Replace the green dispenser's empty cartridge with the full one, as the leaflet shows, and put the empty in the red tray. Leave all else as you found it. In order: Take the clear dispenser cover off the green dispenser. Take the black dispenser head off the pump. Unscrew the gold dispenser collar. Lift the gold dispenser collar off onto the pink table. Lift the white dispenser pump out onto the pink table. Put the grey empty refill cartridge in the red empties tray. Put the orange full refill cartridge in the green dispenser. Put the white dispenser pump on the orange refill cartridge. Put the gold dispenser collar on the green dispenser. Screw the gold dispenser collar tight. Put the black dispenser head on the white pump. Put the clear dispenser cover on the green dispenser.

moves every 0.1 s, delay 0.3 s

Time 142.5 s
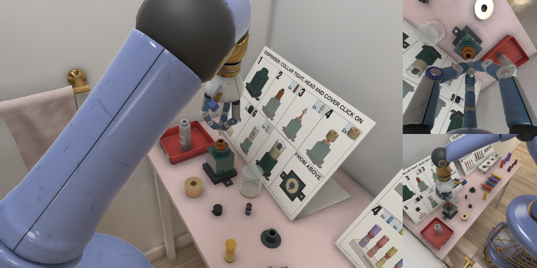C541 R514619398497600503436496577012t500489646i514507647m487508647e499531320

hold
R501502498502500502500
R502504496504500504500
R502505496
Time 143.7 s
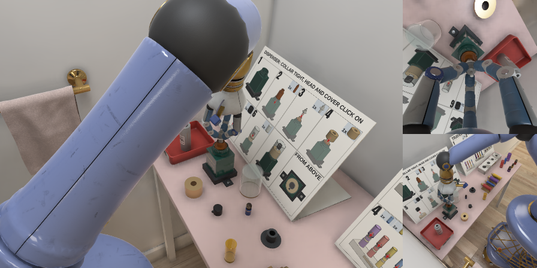C541 R514625397493600507437490577012t500489646i514507647m487508647e502532318

hold
hold
hold
hold
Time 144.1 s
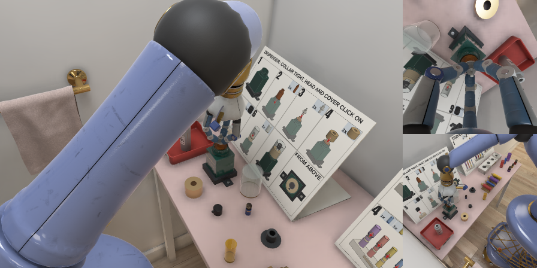C541 R514629397493600507436490577012t500489646i514508647m487508647e502534319

hold
Rt500501499i495497497m505497497
Rt500488501i506504499m493504499
Rt500474501i519511500m480511500
Rt500470501i523514500m476514500
hold
Ri510506500m490506500
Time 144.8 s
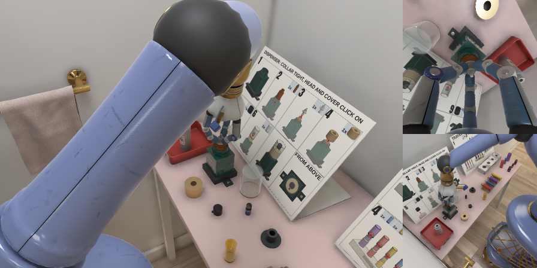C541 R514629397493600507436490577013t500487645i514508646m487507646e502534319

hold
hold
R500494500
R500485500499500500500
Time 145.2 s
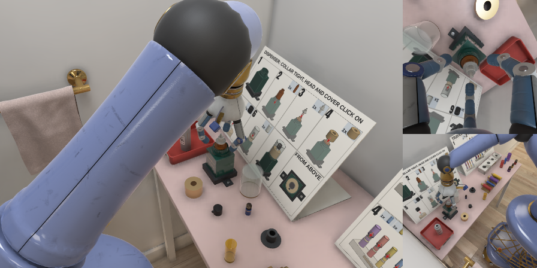C541 R514629397493600507436490577068t500458646i536521647m464521646e502534319

R499478499499498499500
R496474497499495499500
R489478491498488499500
R479487482498477499500e497489485
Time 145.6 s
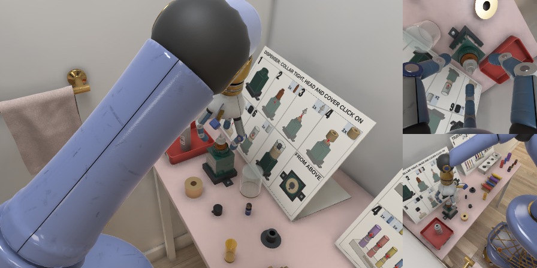C541 R514626397493600507437490577069t500457646i537521647m463521647e502533318

R471497474499467498500
R468505470499461498500
R470515473498464498500
R476528479498472498500
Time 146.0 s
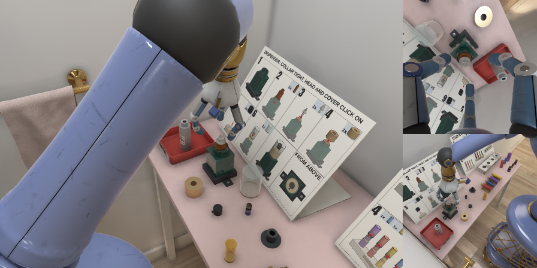C541 R508618391495600504419494558069t500457646i537521647m463521647e499526311

R485538486499483498500
R493543493499492498500
R497540498
R499534499500500498500
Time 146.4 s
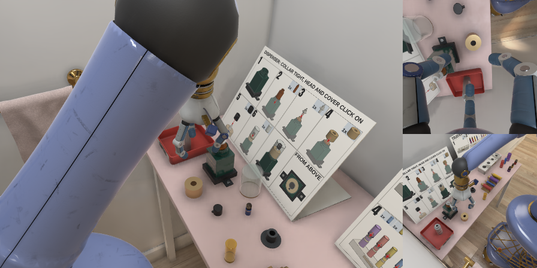C541 R497626381498600500401498516069t500457646i537521647m463521647e499525309

R500525499
R499517499
R499510500
hold
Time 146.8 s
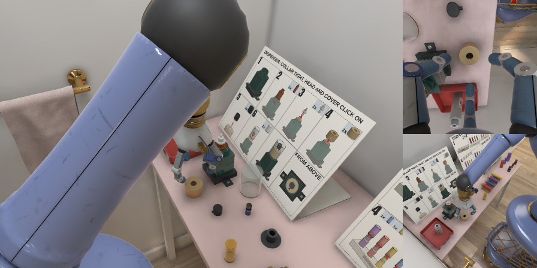C541 R496642380500600499401500512069t500457646i537521647m463521647e501530315

hold
hold
R500506500t500501500i499500500
R500513501
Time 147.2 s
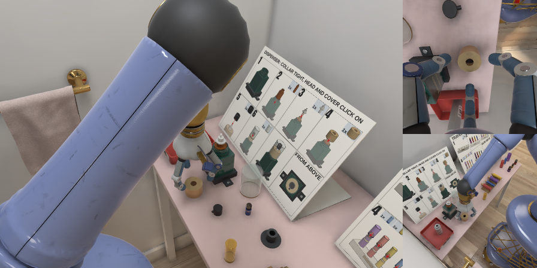C541 R496646380501600500401501512069t500457646i537521647m463521647e502531317

R500518501
R500520500
R499516499
R499511499
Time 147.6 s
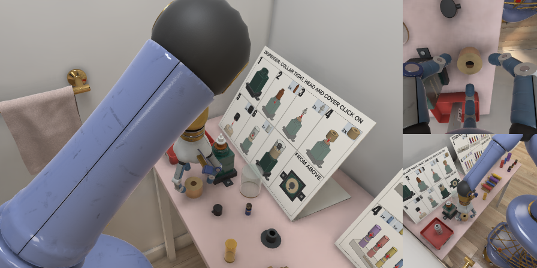C541 R496650380501600500401501512069t500458646i537521647m463521647e502533318

R500505500
hold
hold
hold
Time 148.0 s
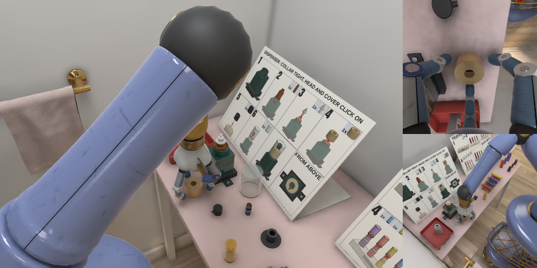C541 R495656380501600499401501512068t500458646i536521647m463521647e503536321

Rt500505500i495497500m505497500
Rt500511500i490494500m510494500
Rt500512500i489494500m510494500
Rt500512500i489494500m511494500
Rt500504499i495496498m505497498
Rt500512495i484490492m516491493
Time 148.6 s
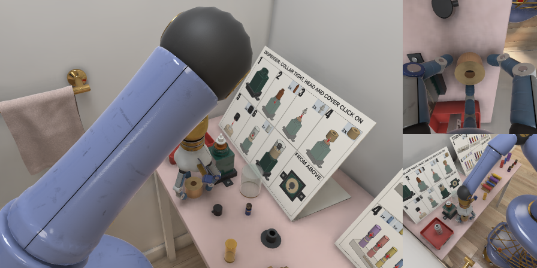C541 R496656380501600500401501512055t500465646i531518647m469518647e503537321

Rt500522489i472483483m528484484
Rt500528487i466480479m533481480
R500494500t500527487
R500483500
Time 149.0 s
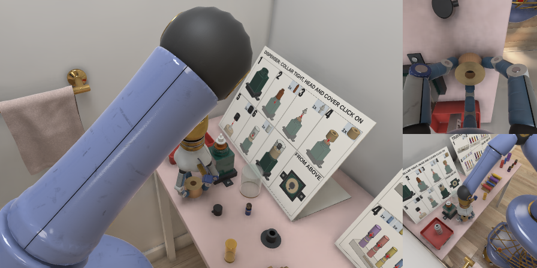C541 R496656380501600500401501512043t500470646i526515646m474515646e503537321

R500472500i468480480
R499465500
R499462500
R499460500e493484483
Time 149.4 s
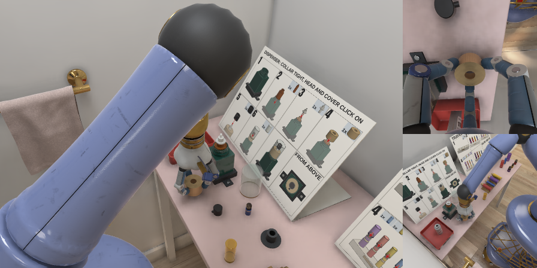C541 R496652380501600500401501512041t500471645i524515646m475514645e502533318

R500461500
R500462500
R502462502499498500500
R506462506500494500500
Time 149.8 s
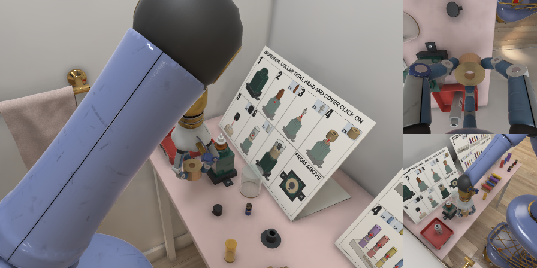C541 R495637380501600500401501512041t500472645i525515646m476514645e499527313

R514467513500487500500
R524474522499478500500
R532485530499470500500
R535495534500465500500i468479480m531483481
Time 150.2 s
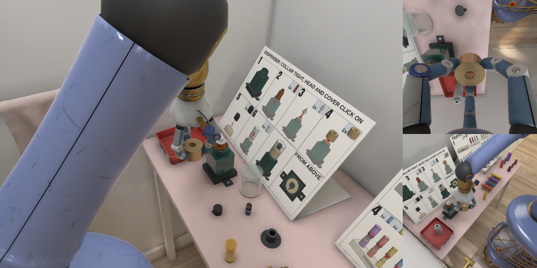C541 R496621381501600500400501508041t500471645i525515646m476514645e496522307

R530503529500470500500
R521511520500480500500
R511514510501490499500
R504513504501496499500
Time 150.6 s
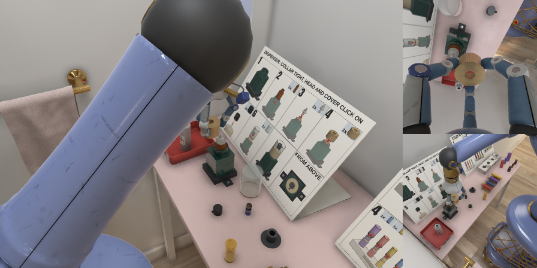C541 R508613392501600500405501468041t500471645i525515646m476514645e503530313

R501509501
hold
hold
Ri469478480m531482481
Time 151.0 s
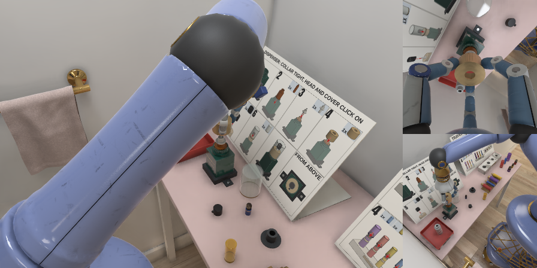C541 R514618398501600500413501451041t500471645i525515646m476514645e506538318

hold
R500502499
R500507498
R500511498
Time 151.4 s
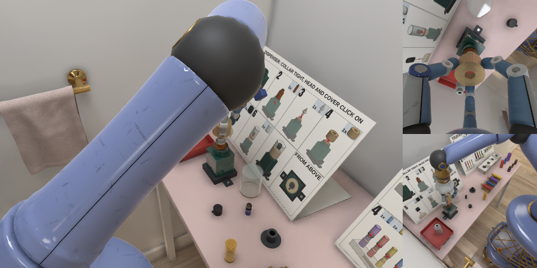C541 R514619398501600500413501450041t500471645i525515646m476514645e506538319

R501514499
R500515499
R499516500
R499515500
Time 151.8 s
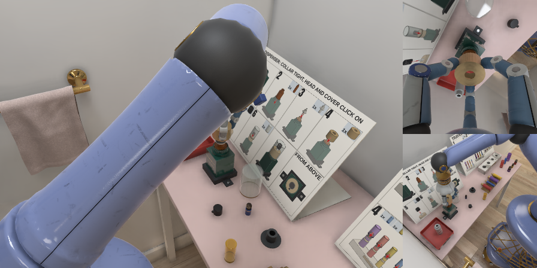C541 R514623397501600500413501451041t500471645i525514646m476514645e507539319

R500512500
R501509500e504506500
R500509500
R500507500500504500500
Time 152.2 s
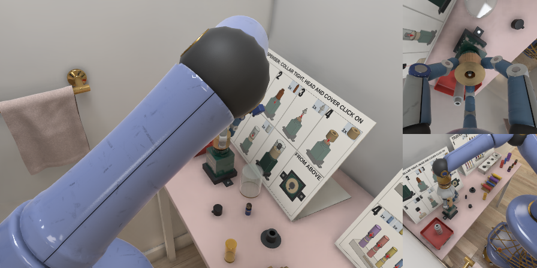C541 R514629397501600500413501450041t500471645i525514646m476514645e508541320

R500503499500511500500
R501502498500521500500
R501502499500531500500
R501501499500540500500
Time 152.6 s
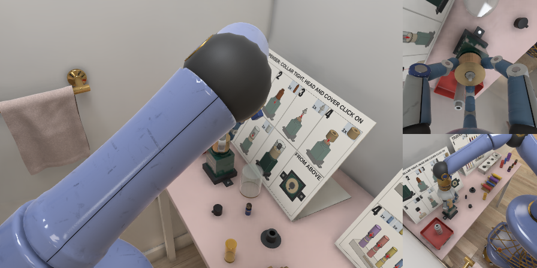C541 R514632398501600500411501454041t500471645i525514645m476514645e509543320

R501501499500548500500
R501501499500552501500
R500501499500554501500m530481482e491493504
R500501498500554500500
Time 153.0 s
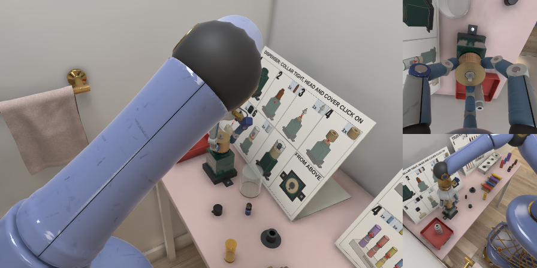C541 R514632398502600500400502501041t500471645i525514645m476514645e506540321

R500501499500555500500
R500501499500555500500
R500501499500554501500
R500501499500554500500
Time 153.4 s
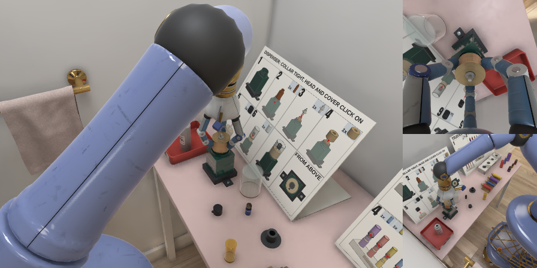C541 R514632398501600499430501572041t500472645i525514645m476514645e502537323

R500501499500554500500
R500501499500555500500
R500501499500554500500
R499500499500554500500e490496505
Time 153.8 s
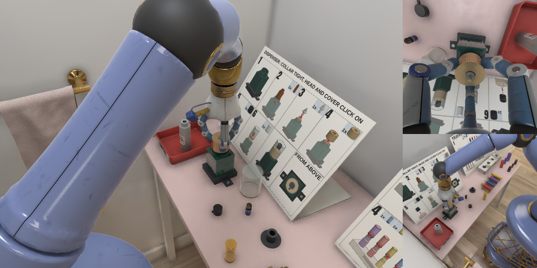C541 R514632397500600499503501600041t500472645i525514646m476514645e496533326

R500500499500554500500
R500501500500554500500
R500501500500555500500
R500500500500554500500
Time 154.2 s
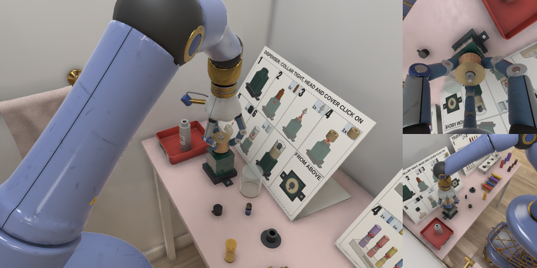C541 R514632397499600499573501568041t500472645i525514646m476514645e491531329

R500500500500554499500m529480482
R500500500500554499500
R500500500500553500500
R500500500500553500500
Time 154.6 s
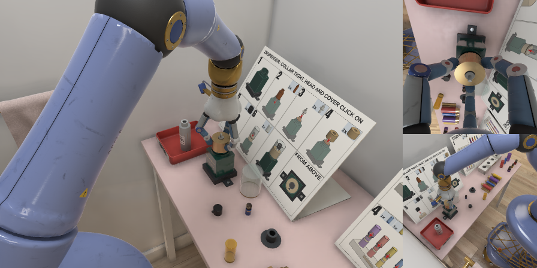C541 R514632397498600500600502495041t500471645i525514646m476514645e486530332

R501500500500554500500
R501500500500554500500
R501500500499554500500
R501500500499546500500
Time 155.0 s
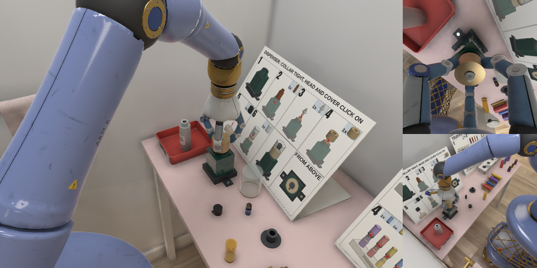C541 R514632397499600502559502419041t500471645i525514646m476513645e479529335

R501500500500532499500e495500503
R501500500500518499500
R501499500500507500500
hold
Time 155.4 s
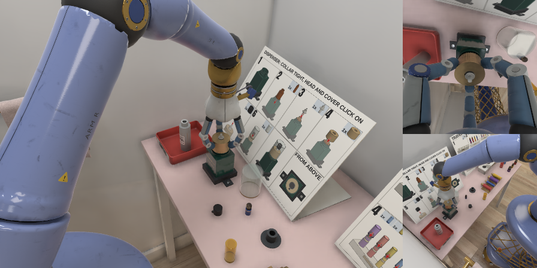C541 R514632397500600501501501400041t500471645i525514646m476513645e475529338

Rt501528486m529482482
hold
R501500500t500515494i483488492m516490493
Rt500499500i500499500m500499500
Ri501500500m499500500
Rt500499500i501501500m499500500
Rt500499500i501501500m499501500
Rt500498500i502501500m499501500
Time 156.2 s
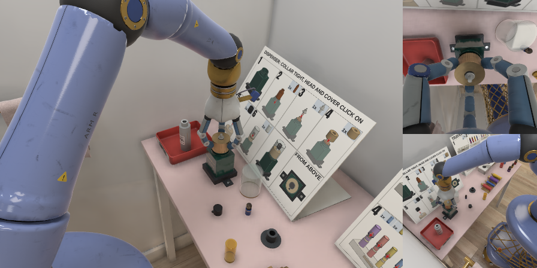C541 R514632397500600501491501400046t500469646i526516646m473515646e475529338

Rt500492500i507503500m494504500
Rm493505500
Rt500495500
Rt500499501m498502501
R500499500500494500500i501501501
R500499500500483500500
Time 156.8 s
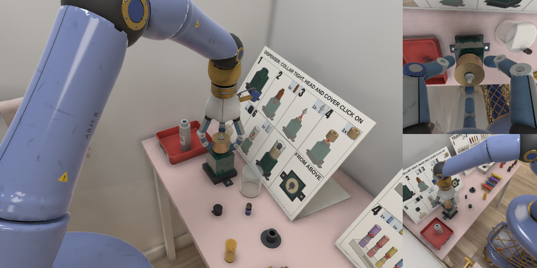C541 R514632397500600501491501400057t500462646i531518646m469518646e475529338

R500500500500469500500
R500500500500457500500
R500500500500450500500
R500499499500447500500
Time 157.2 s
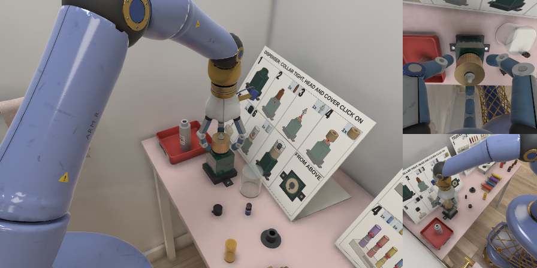C541 R514632397500600501508501400062t500461647i534520647m466520647e476529337

R500499499500447500500
R500499500500447500500
R500500500500447500500
R500501500500447500500
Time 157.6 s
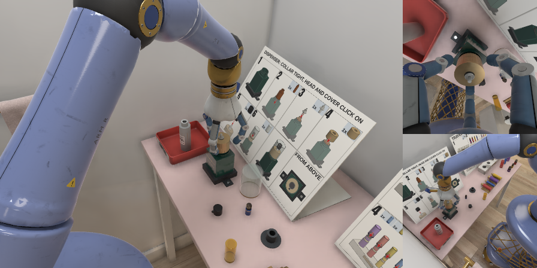C541 R514632397500600501566501425062t500461647i534520647m466520647e480529335

R500500500500447500500
R500500500500447501500
R500500500500447501500e516504492
R500500500500447500500
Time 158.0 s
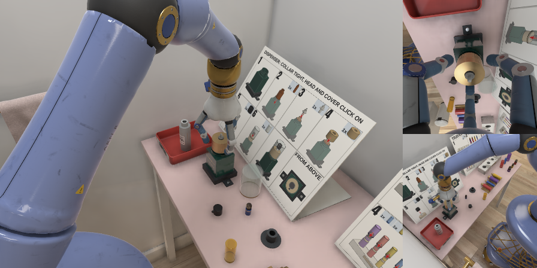C541 R514632397499600500600501504062t500461647i534520647m466520647e486530332

R500500500500447500500
R500500500500448500500
R500500500500447500500
R500500500500447500500
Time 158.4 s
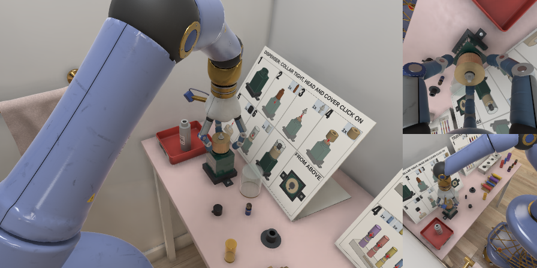C541 R514632397499600500568501574062t500461647i534520647m466520647e492531329

R500500500500447500500
R500500500500447500500
R500499500500447500500e514509493
R500499500500447500500
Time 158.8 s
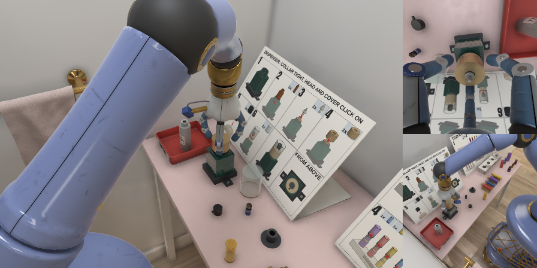C541 R514632398500600499496501600062t500461647i534520647m466520647e497534326

R500500500500447500500
R500499500500447500500
R500500500500448500500
R500500500500448500500
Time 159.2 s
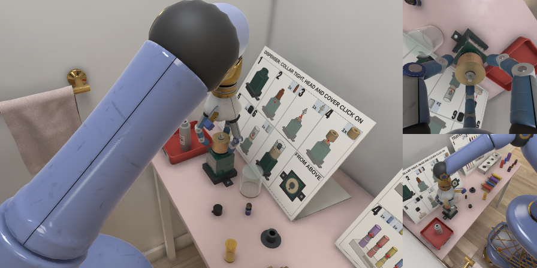C541 R514632398501600499426501567062t500461647i534520647m466520647e502537323

R500500500500447500500
R500499500500447500500e513511494
R500499500500459500500
R500500500500480500500
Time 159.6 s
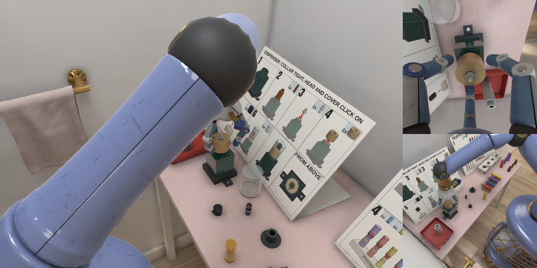C541 R514632398501600500400501495062t500461647i534520647m466520647e507541322

R500500500
hold
hold
Rt500506500i495497500m506496500
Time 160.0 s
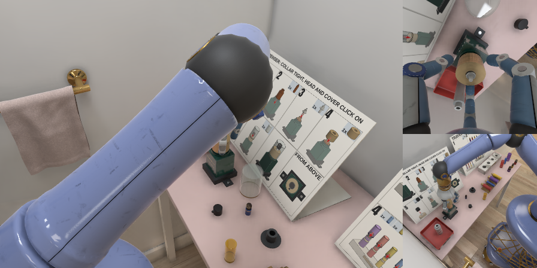C541 R514632398501600500413501450062t500461647i534520647m466520647e509543321

Rt500512500i490494500m510494500
Rt500512500i489493500m511493500
Rt500505499i494496498m506496498
Rt500512495i483490492m517490492
Rt500522489i472484483m529484483
